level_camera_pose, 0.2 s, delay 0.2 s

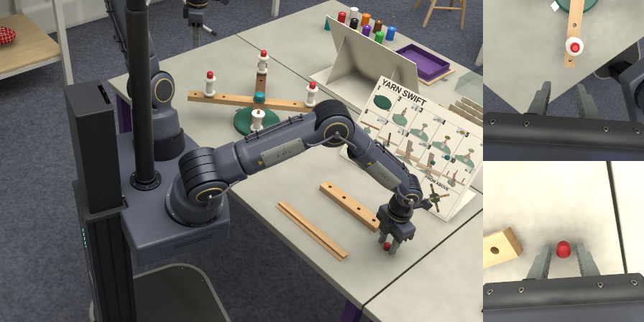R 510 1243 1080, 0 100 0, 43 0 -90, 38. L -82 948 1677, 0 100 0, -6 0 -100, 38. Base. Camera 1260, 5 66 75, 100 -7 0
R627811520500600500543500410038 L480737669500600500494500400038 B500500500

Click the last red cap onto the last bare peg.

R627811520500600500543500410000
